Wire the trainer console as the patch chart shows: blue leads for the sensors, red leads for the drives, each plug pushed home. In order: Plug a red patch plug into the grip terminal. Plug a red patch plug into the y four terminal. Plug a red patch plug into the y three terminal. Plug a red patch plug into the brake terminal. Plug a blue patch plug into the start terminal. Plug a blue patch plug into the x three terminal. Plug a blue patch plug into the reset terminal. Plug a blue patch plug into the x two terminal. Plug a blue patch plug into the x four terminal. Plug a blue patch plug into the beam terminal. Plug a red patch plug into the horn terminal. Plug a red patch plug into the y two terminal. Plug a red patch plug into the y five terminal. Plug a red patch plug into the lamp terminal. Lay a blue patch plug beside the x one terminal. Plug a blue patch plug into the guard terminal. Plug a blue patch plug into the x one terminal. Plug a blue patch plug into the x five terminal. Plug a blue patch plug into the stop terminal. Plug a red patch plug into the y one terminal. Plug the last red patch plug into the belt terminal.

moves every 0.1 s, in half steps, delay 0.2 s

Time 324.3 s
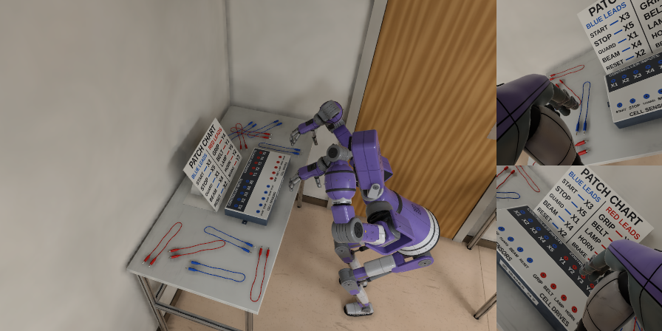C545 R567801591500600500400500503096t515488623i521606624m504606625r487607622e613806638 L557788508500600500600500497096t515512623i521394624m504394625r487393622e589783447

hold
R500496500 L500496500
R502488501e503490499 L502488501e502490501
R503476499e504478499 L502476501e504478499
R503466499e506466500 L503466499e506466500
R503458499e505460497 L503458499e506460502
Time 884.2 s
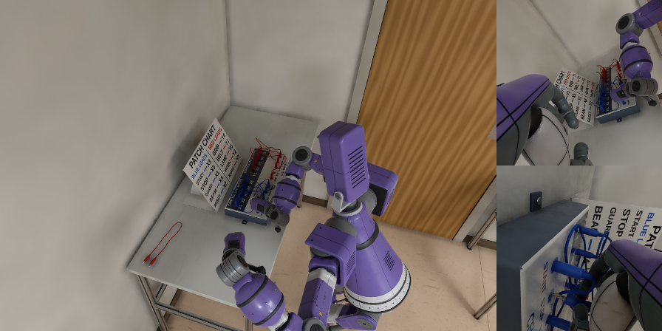C545 R511846538514542590401500516000t516535606i519556609m507545563r490543556e560785546 L488764413500596527502527404010t518471606i518435607m506457575r490460566e536766344

hold
Rm500500501
hold
hold
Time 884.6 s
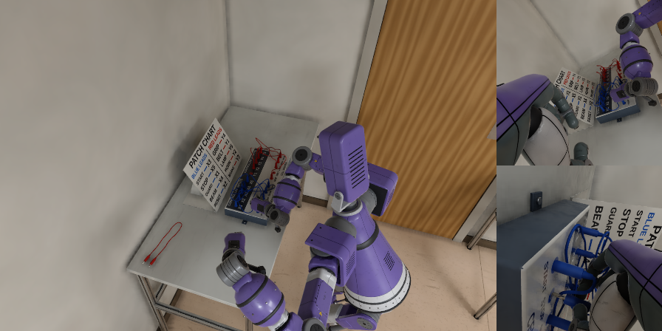C545 R511846538514542590401500516000t516535607i520555609m507546562r490543555e560785546 L488764413500596527502527404010t518471606i518435607m506457575r490460566e536766344

R497500501t502508496i500492495r500500501
R493498502t502507497i500493496
R488498504t502506497
R484500509i501494496m500499500
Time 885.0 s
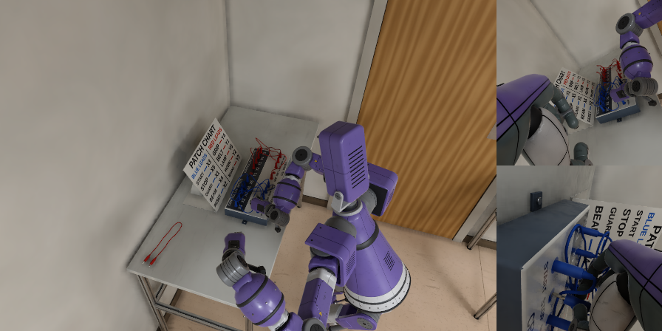C545 R511846538514542590401500516000t516535607i519556609m507546563r490543555e560785546 L488764413500596527502527404010t518471606i518435607m506457575r490460566e536766344

R483500513t502505498m500499501
R484500511i501495497r500499501
R484498509m500500502
R488500504t501505498m500500502r500499502
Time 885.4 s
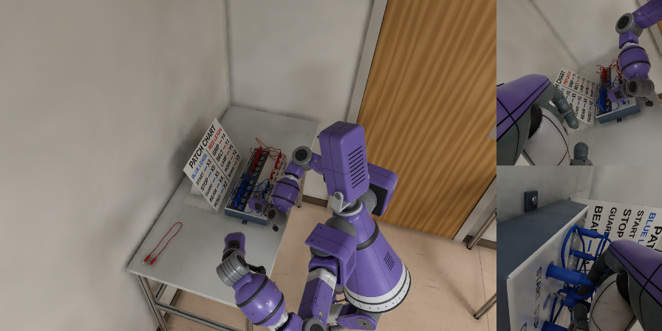C545 R508846540514542590401500516000t517535607i518556609m507545563r490543556e560785546 L488764413500596527502527404010t518471606i518435607m506457575r490460566e536766344

R497498501
R508498494
R518498491m500500501r500500501
R523498487
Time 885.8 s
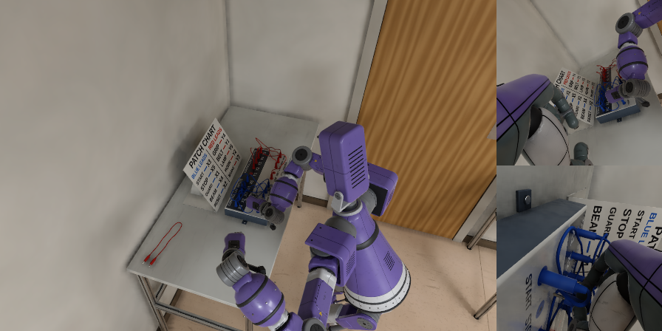C545 R506846541514542590401500516000t517535607i518556609m507545565r490542558e560785546 L488764413500596527502527404010t518471606i518435607m506457575r490460566e536766344

R525500487
R522500491
R514500496
hold
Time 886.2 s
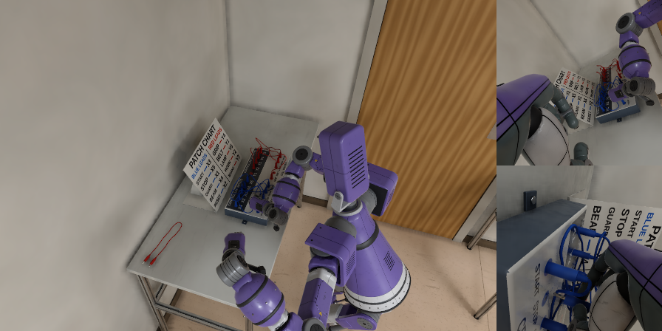C545 R510845538514542590401500516000t517535607i518556609m507545566r490542559e560785547 L488764413500596527502527404010t518471606i518435607m506457575r490460566e536766344

hold
hold
R498504499i501494497
R494508500t500506497m500500499r500500499
R487506506e495496496
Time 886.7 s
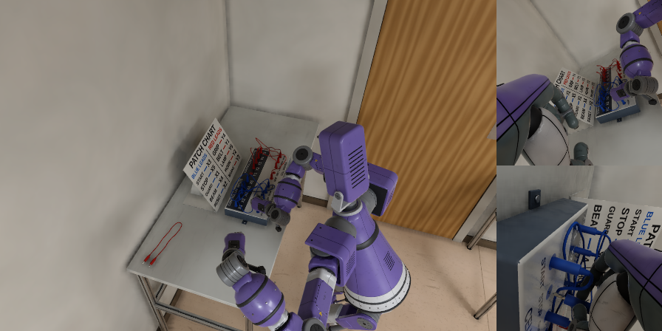C545 R512845538514542590401500516000t517535607i518556609m507545566r490542559e561785547 L488764413500596527502527404010t518471606i518435607m506457575r490460566e536766344

R480502514t501506497i501494496e496492499
R476500521e498492499
R473500523
R473500523
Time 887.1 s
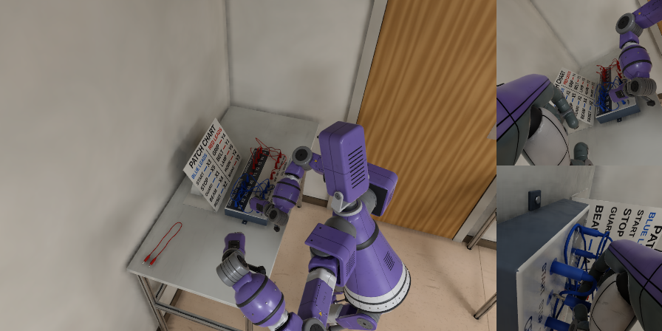C545 R509846539514542590401500516000t516535607i518556609m507545565r490542558e560785546 L488764413500596527502527404010t518471606i518435607m506457575r490460566e536766344

R475500523
R480500521
R486500516
R496498505
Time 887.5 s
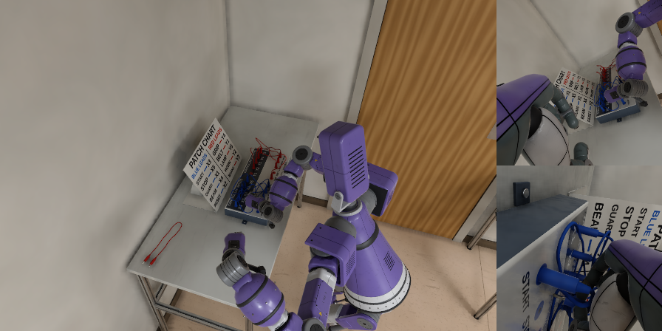C545 R504846544515542590401500516000t516535607i518556609m507545565r490542558e560784547 L488764413500596527502527404010t518471606i518435607m506457575r490460566e536766344

R506494494
R522496480t502507497i501493496m500500498r500501499
R534496469t502506498i501494497
R536500468m500500499e496502494
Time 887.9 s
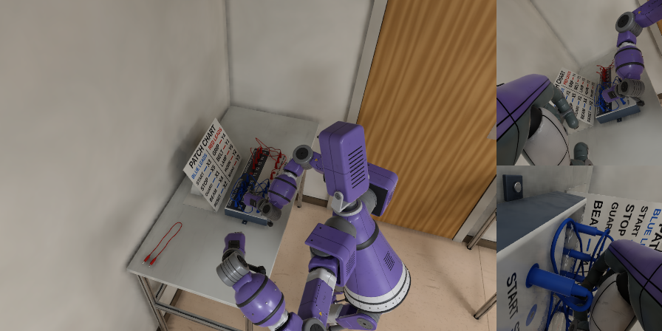C545 R503846545514542590401500516000t516535607i518556609m507545565r490542558e561784547 L488764413500596527502527404010t518471606i518435607m506457575r490460566e536766344

R533500471
R523500481r500500499
R514502490
R508502496
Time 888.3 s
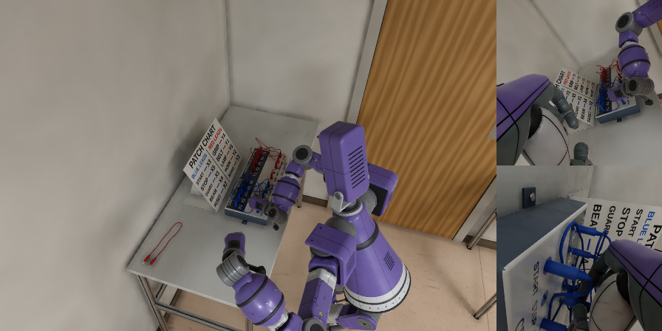C545 R510845539514542590401500515000t517535607i518556609m507545563r490543557e560784547 L488764413500596527502527404010t518471606i518435607m506457575r490460566e536766344

hold
hold
hold
hold
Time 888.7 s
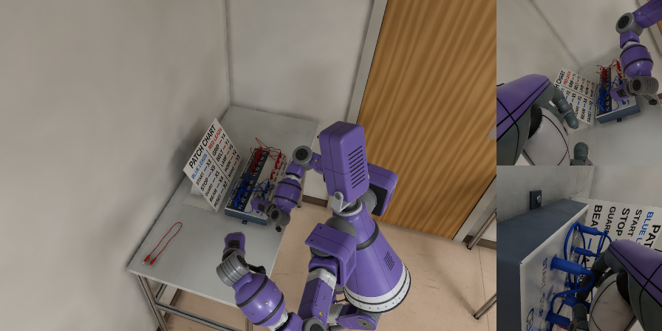C545 R512845538514542590401500516000t517535607i518556609m507545563r490543556e560785547 L488764413500596527502527404010t518471606i518435607m506457575r490460566e536766344

hold
R496496505
R493492508
R494486511
R502484507
R513484500
R519490494
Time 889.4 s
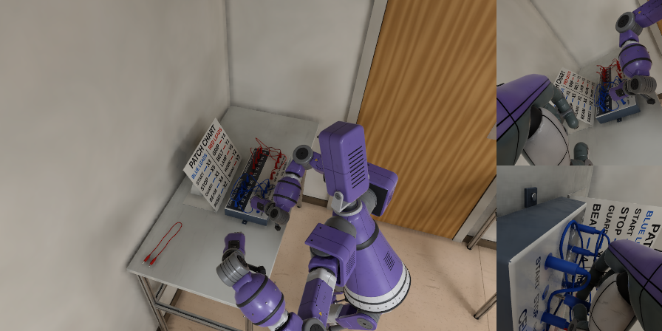C545 R511844539514542590401500516000t517535607i518556609m507545563r490543556e561784547 L488764413500596527502527404010t518471606i518435607m506457575r490460566e536766344

R518500491
R514508490
hold
hold
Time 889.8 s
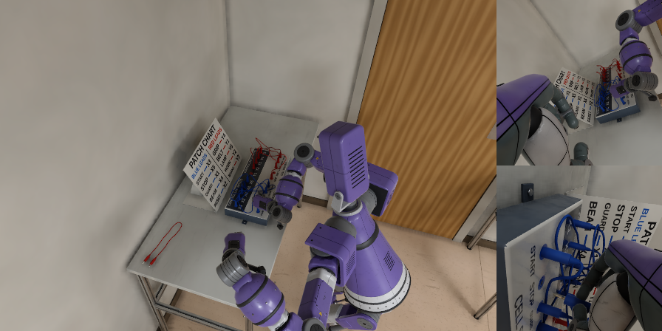C545 R514842538514542590401500516000t517535607i518556609m507545563r490543556e562783549 L488764413500596527502527404010t518471606i518435607m506457575r490460566e536766344

hold
R500502500
R496506499
R492510499
R492510499
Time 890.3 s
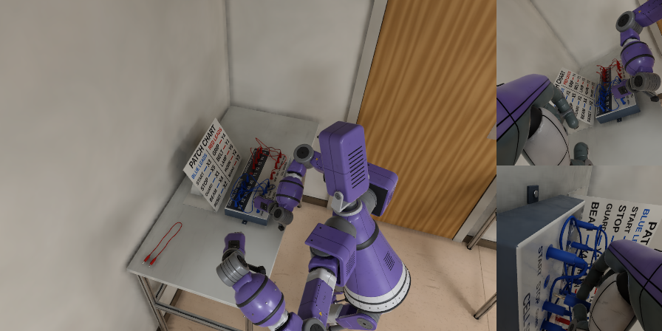C545 R515843538514542590401500516000t517535607i518556609m507545563r490543556e562784548 L488764413500596527502527404010t518471606i518435607m506457575r490460566e536766344

R491508501
R491506501
R491506501
R494506500
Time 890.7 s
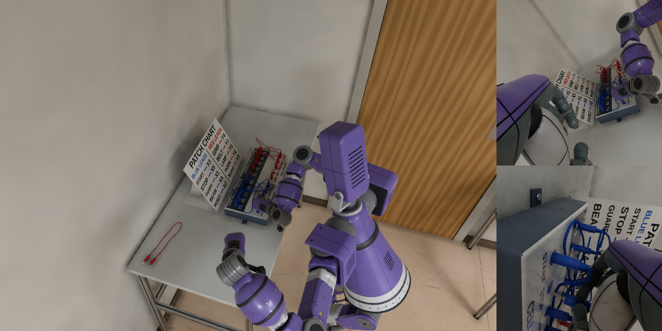C545 R513845538514542590401500516000t517535607i518556609m507545563r490543556e561785547 L488764413500596527502527404010t518471606i518435607m506457575r490460566e536766344

R496504501e495496496
R497506501
R498508499
R499510497
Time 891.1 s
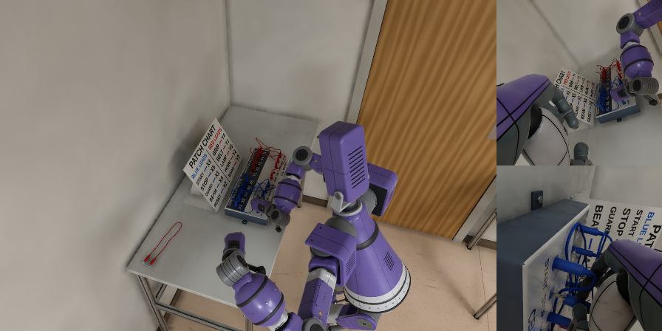C545 R512846538514542590401500516000t517535607i518556609m507545563r490543556e560786547 L488764413500596527502527404010t518471606i518435607m506457575r490460566e536766344

R499510497
R499510496
R499510496t501506497i501493496
Rt502507497i502492495
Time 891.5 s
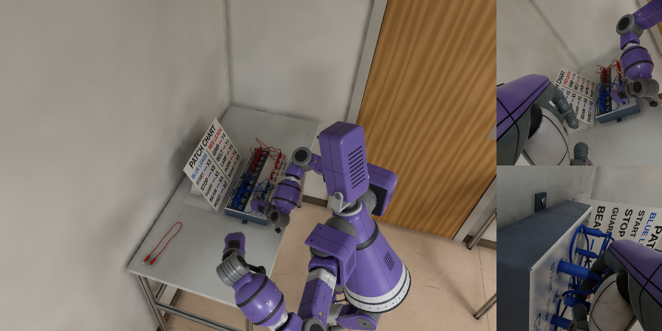C545 R511847538514542590401500516000t517535607i518556609m507545563r490543556e560786546 L488764413500596527502527404010t518471606i518435607m506457575r490460566e536766344

R501498503t502508496i502491495
R501496503m500500499
hold
hold
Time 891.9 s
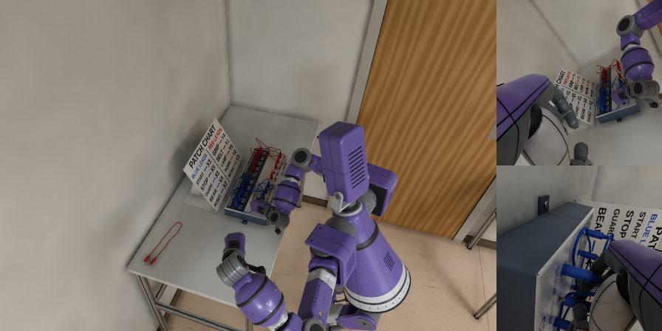C545 R511848537514542590401500516000t517535607i519556609m507545563r490543556e559787546 L488764413500596527502527404010t518471606i518435607m506457575r490460566e536766344

hold
hold
R500502500t501509495i501491494
R500504500t502514493i502487491m500500501
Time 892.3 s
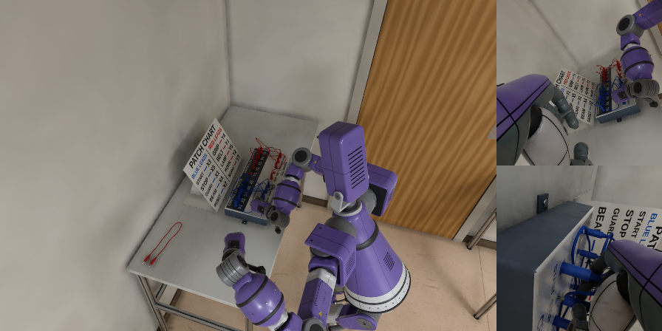C545 R511848537514542590401500516000t517535607i519556609m507545562r490543556e560787546 L488764413500596527502527404010t518471606i518435607m506457575r490460566e536766344

R501506498t502515491i503485490
Rt502514493i503487491
Rt503515492i503485490m500501500
R502504501t503517490i504483488
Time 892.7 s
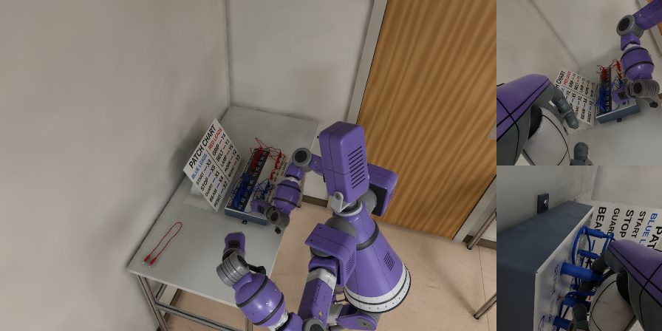C545 R511848537514542590401500516000t517535607i519556609m507545563r490543556e560787546 L488764413500596527502527404010t518471606i518435607m506457575r490460566e536766344

Rt503519489i504482487
hold
hold
R500506500t503518489
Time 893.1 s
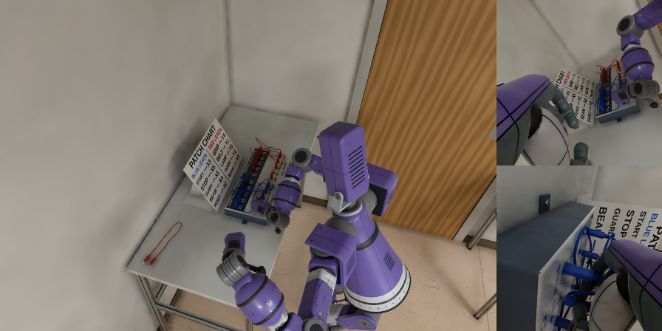C545 R511849537514542590401500516000t517535607i518556609m507545563r490543556e560787546 L488764413500596527502527404010t518471606i518435607m506457575r490460566e536766344

R502512501
R502516501
R502520501
R502522501
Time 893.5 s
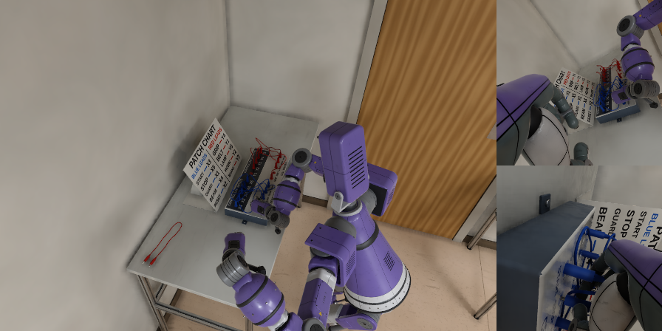C545 R511849538514542590401499516000t516536607i519556609m507546563r490543556e560788546 L488764413500596527502527404010t518471606i518435607m506457575r490460566e536766344

R502520501
R502516501
hold
hold
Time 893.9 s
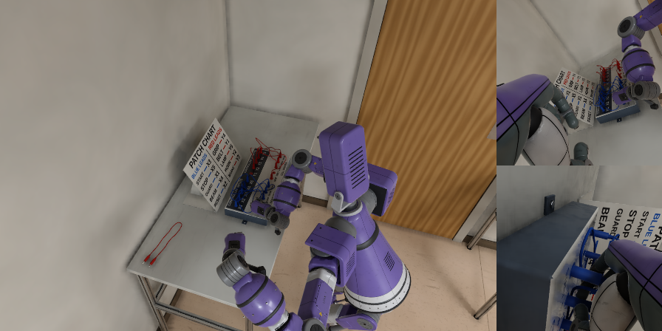C545 R511851538514542590401499516000t515536606i518556609m507546562r490543556e560789545 L488764413500596527502527404010t518471606i518435607m506457575r490460566e536766344

R502506501501500498500i504482487
R502498501t504512493i503488491m500499503r500499502
R502490501t503502498i501500496m500499506r500499505
R503482499502502501500t502494500i499508498m500498507r500497509
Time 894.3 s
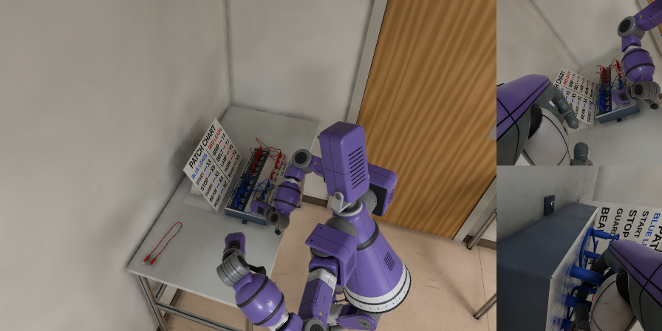C545 R511851538514543589401499516000t515536606i518556610m507546562r490543556e560789546 L488764413500596527502527404010t518471606i518435607m506457575r490460566e536766344

R499466496t501493501i499509499
R497454490500500500500t500492501i499509500m500500504r500499505e496470501
R496440482t500497500i500503500m500500506e492460497
R494430473m500500505e490460492
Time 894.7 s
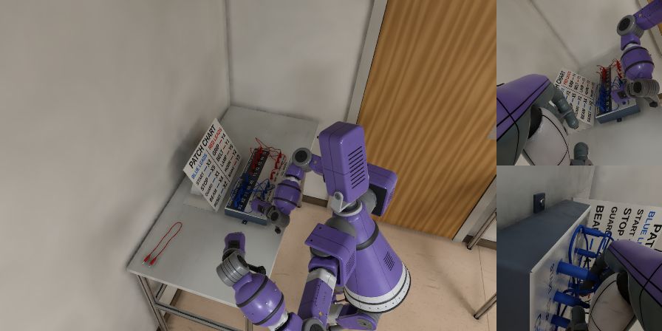C545 R511846537515542589401499517008t518530607i518564608m507544569r490540565e560787546 L488764413500596527502527404010t518471606i518435607m506457575r490460566e536766344

R493430470e489462490
R496438475e489456488
R497442484e490448486
R492444487497502501500t499497500i499503500e494448487
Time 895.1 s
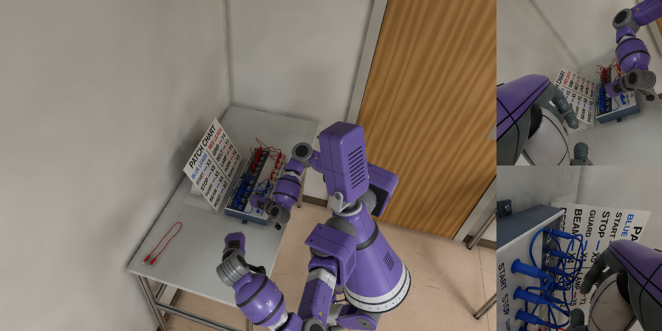C545 R510833532514543589401499516011t518528606i518565607m507544575r490540566e558779545 L488764413500596527502527404010t518471606i518435607m506457575r490460566e536766344

R468468475484506503500t499492500i499509500e489476484
R441488461470512507500t498489502i498514502
R429504453453518509500t497487509i498516510
R426506450440520514500t498485515i498515516
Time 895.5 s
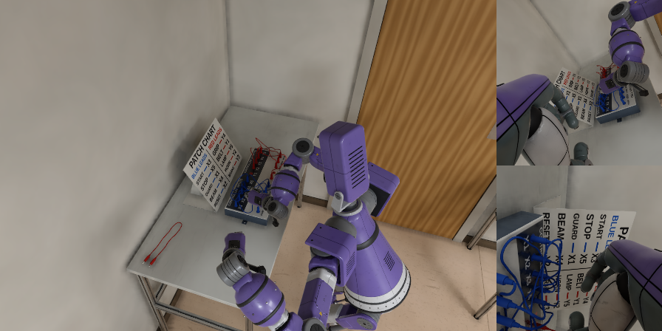C545 R506824527516549586402499519019t517523606i517571608m507544575r490540566e557770542 L488764413500596527502527404010t518471606i518435607m506457575r490460566e536766344

R432508458436522521500t499487514
R436508464435524524500e500530500
R439506467436524527500e503528503
R441506467437522529500e506532506
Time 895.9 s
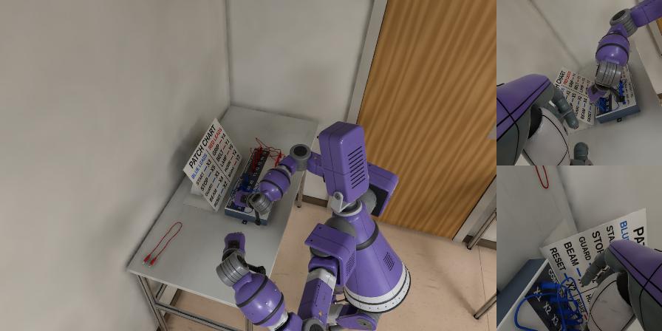C545 R492826517520580556406499534045t515506622i515589623m507544575r490540566e553777539 L488764413500596527502527404010t518471606i518435607m506457575r490460566e536766344

R443508468439522532500
R441510469438524534500
R441514467441524537500
R438518464445524538500
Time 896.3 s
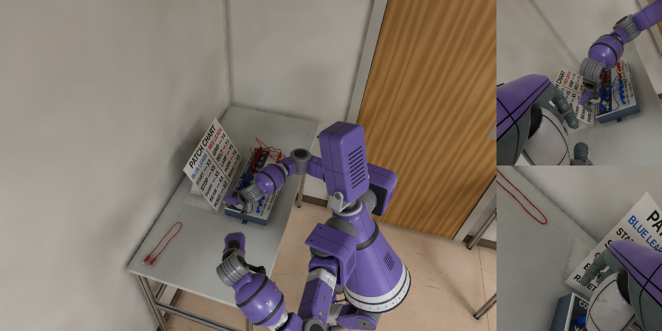C545 R479828508508599513413500550046t515505624i515589624m507544575r490540566e554783539 L488764413500596527502527404010t518471606i518435607m506457575r490460566e536766344

R441524461451522538500e507558492
R443532462457520534500e505556485
R456542468467516529500e506554483
R468546476478510522500e508548484
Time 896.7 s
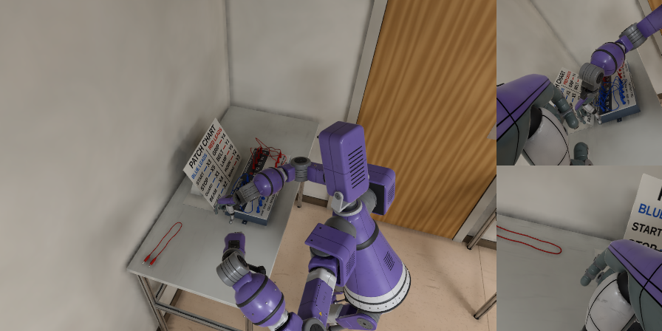C545 R466832499482596477422500563047t515505624i515589624m507544575r490540566e556794539 L488764413500596527502527404010t518471606i518435607m506457575r490460566e536766344

R484536486487506513500e507532492
hold
hold
hold
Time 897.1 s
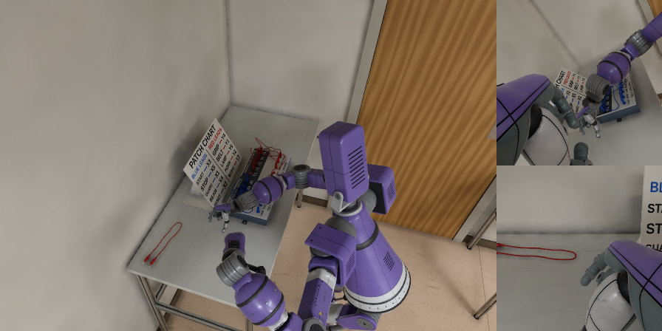C545 R460839495469588465427501568047t515505624i515589624m507544575r490540566e557803535 L488764413500596527502527404010t518471606i518435607m506457575r490460566e536766344

B501500501
B507501505
B519503513
B533505523
R492504504500500500500 B547508533
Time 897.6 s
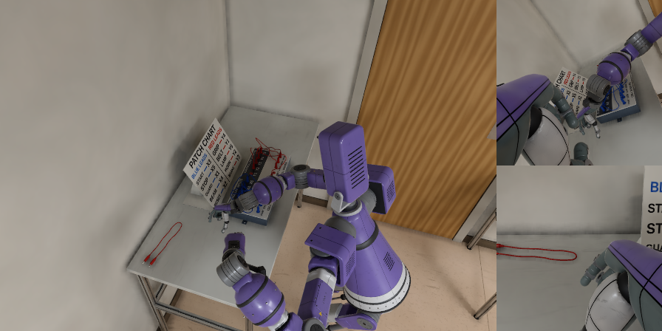C545 R459839494469588465426501568047t515504624i515589624m507544575r490540566e556803536 L488764412499596527503527404010t518471606i518435607m506457575r490460566e536766344

B557510540
B563511544
B564511545
B563511544
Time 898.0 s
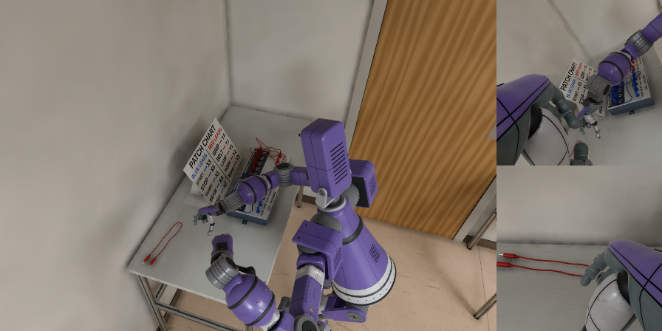C545 R440839490471588463421500561047t515505624i515589624m507544575r490540566e533803539 L476764411497596527511527404010t518471606i518435607m506457575r490460566e529766346

B559510542
R501500498 B552509537
B541507529
B527505520
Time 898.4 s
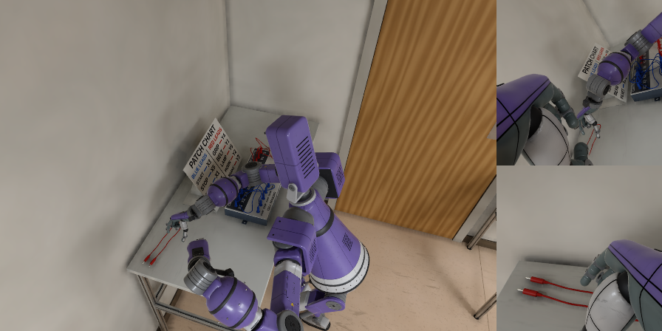C545 R412839480476588460414500551047t515505624i515589624m507544575r490540566e498803541 L457764406494596526523527406010t518471606i518435607m506457575r490460566e518766349

B512502510
hold
hold
hold
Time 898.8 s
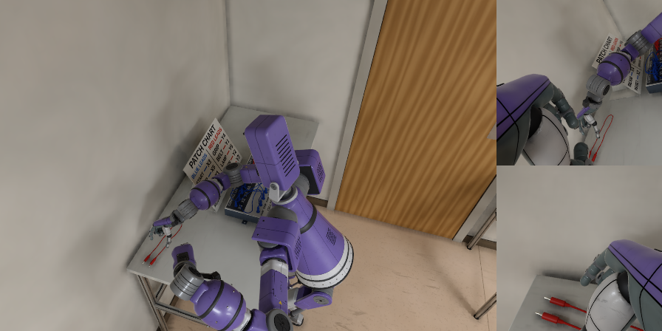C545 R398840473479588458411501545047t515505624i515589624m507544575r490540566e481803539 L448765403492596526529527408010t518471606i518435607m506457575r490460566e513766350

hold
hold
hold
hold
